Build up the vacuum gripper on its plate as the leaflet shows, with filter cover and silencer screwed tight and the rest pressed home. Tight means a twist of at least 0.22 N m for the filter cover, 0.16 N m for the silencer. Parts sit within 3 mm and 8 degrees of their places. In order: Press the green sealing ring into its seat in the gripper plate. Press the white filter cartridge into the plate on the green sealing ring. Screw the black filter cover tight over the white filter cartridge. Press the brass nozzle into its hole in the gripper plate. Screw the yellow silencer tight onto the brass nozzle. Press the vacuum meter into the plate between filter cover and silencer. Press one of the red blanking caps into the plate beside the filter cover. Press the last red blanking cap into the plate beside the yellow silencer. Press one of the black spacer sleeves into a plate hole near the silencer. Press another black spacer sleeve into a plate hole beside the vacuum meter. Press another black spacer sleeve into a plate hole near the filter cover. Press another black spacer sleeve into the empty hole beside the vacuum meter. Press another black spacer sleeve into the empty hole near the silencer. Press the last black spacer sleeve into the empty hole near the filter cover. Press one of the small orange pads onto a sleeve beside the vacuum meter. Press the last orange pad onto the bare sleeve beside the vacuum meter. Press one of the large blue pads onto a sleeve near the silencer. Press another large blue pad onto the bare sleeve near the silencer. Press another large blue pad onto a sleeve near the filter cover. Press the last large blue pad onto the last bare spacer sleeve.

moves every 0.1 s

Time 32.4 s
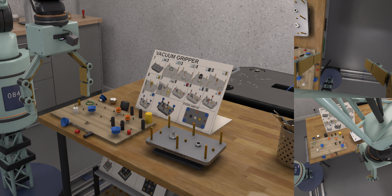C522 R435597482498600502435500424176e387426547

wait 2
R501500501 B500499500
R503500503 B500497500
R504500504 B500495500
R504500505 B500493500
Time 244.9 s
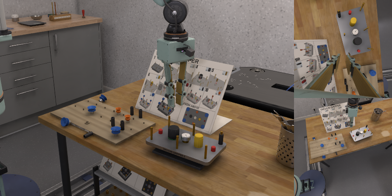C522 R525623558501600501415501447026e442453573

R463503539
R463503539501498502500
R464502539
R464504538501499502500
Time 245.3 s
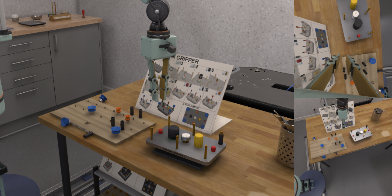C522 R511624572501600501417501445026e438444583

R465506537501499502500
R467512534
R471517531501499502500
R479523522
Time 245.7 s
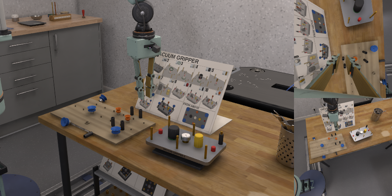C522 R495629588500600501417501444026e437440592

R487526515
R493528507
R498527503
R500524501
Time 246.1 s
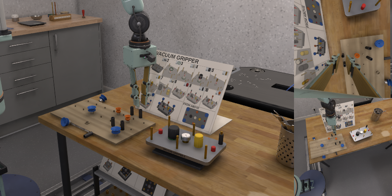C522 R491640593499600502417500444026e441447594

R500521500
R500516500
R500513500
R500509500
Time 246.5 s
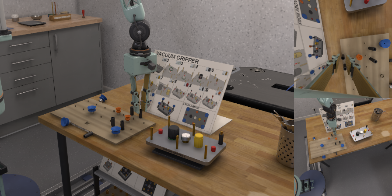C522 R491646593498600502417500444026e445453594

R500506500
hold
hold
hold
R500500500500500500482
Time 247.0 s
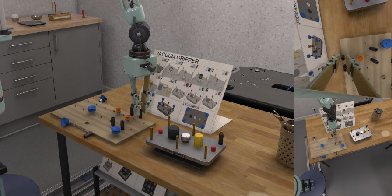C522 R491649593499600502417500444026e445455594

hold
hold
hold
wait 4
R500498500
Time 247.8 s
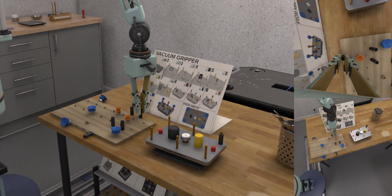C522 R491649593499600502417500444015e445455594

R500496500
R500491500
R499487500
R499481500
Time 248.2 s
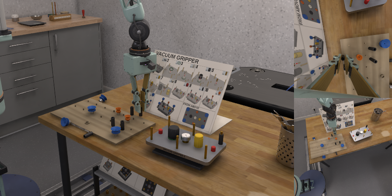C522 R491645593499600502417500444015e444452594

R500476499
R502471497
R506467493
R511464487
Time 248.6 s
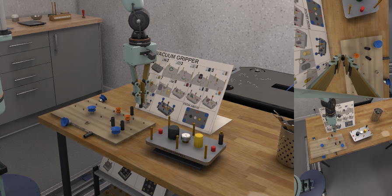C522 R492634591499600502418501443015e439443593

R516464481
R520466476
R525469472
R528477468
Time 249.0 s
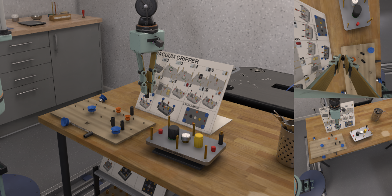C522 R500619582499600502417500444015e434436587

R531487465
R533495462
R534499461
R535500460
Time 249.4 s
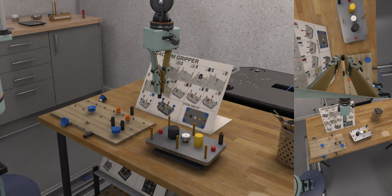C522 R513615567497600503417499444015e437442578

R535500460
R535500460
R535501460
R534502461
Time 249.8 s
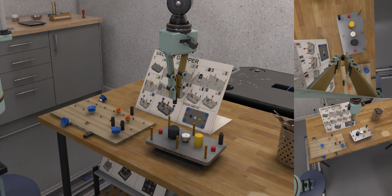C522 R528615551497600503417499444015e442453569

R532504463
R528508468
R524512473
R518515480
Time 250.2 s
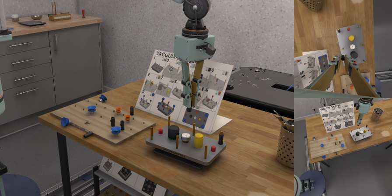C522 R540617538497600503418499443015e446466561

R512516487
R506516494
R502515498
R499511500
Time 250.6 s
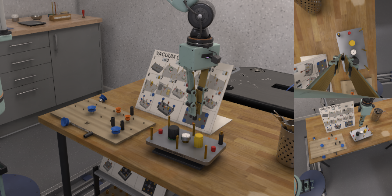C522 R543623534498600502417500444015e449473559

R500507500
R500503500
hold
hold
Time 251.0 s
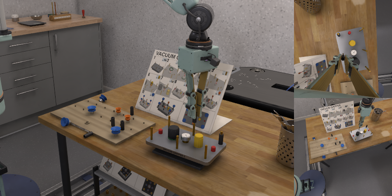C522 R543625534499600502417500444015e449473559

hold
R500501500
R500502500
R500503500
R500503500
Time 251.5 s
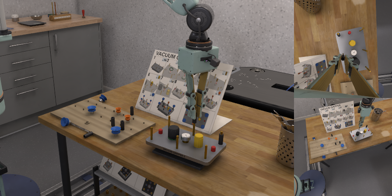C522 R543626534499600502417500444015e449474559

R500503500
R500504500
R500505500
R500505500
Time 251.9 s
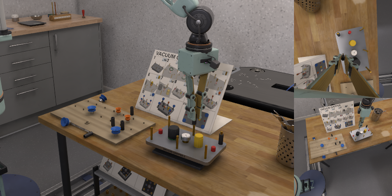C522 R543628534499600502417500444015e449475559

R500507500
R500509500
R500510500
R500510500
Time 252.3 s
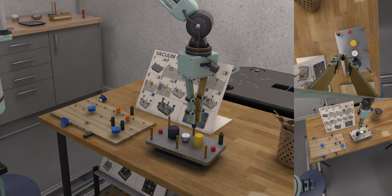C522 R543631534499600502417500444015e450477559

R500510500
R499511500
R499510500
R500510500
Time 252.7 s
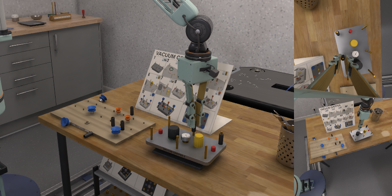C522 R543635534499600502417500444015e451480558

R500510500
R500509500
R499506500
R500504500
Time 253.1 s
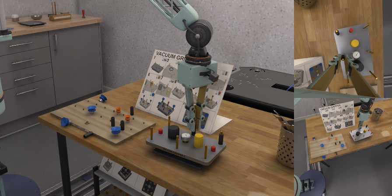C522 R543639534499600502417500444015e452482558

R500505500
R500504500
R500505500
hold
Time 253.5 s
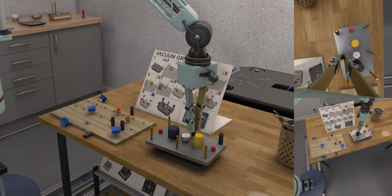C522 R543639534499600502417500444015e452483558

hold
R500503500
R500501500500500500514
R500500500500500500511
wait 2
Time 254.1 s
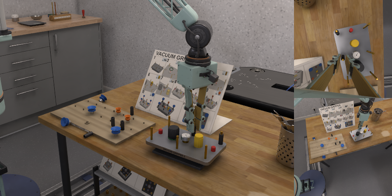C522 R543639534499600502417500444027e452483558

hold
R500498500
R500496500
R500493500
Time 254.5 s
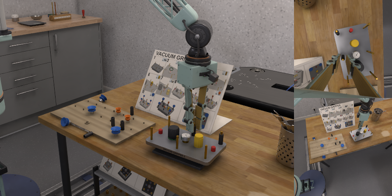C522 R543638534499600502417500444026e452482558

R500490500
R500485500
R500482500
R500483500
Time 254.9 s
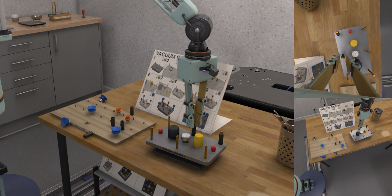C522 R543633534499600502417500444026e450478558

R500488500
R500494500
hold
hold
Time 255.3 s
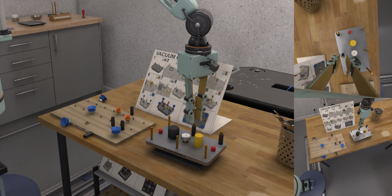C522 R543630534499600502417500444026e450476559

R500496501
R498491503
R492485509
R484483517
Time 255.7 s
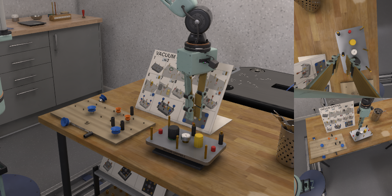C522 R542626536499600502417500444026e449472560

R476485527500499500500
R470488534
R466495538500499501500
R465499539
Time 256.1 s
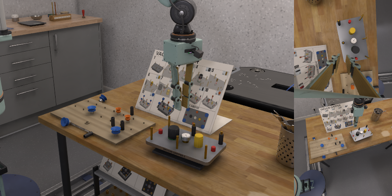C522 R532622546500600502418501443026e443457567

R464502539501499502500
R465502538501498502500
R465502537
R465503538
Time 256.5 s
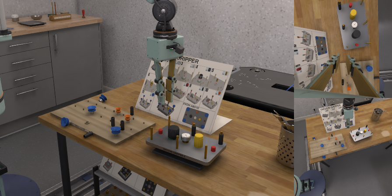C522 R517622562501600501419501441026e439446576

R465504538501499502500
R465503538
R465503538501499502500
R465503538501499502500
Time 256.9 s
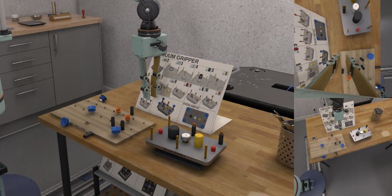C522 R500624579501600501420501441026e436439586

R466506538
R467509536501499502500
R470514532
R475519527
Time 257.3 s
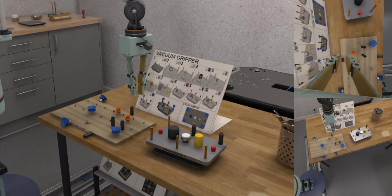C522 R486627594500600501420501439026e434436596

R482523520
R489526512
R496527505
R499526502
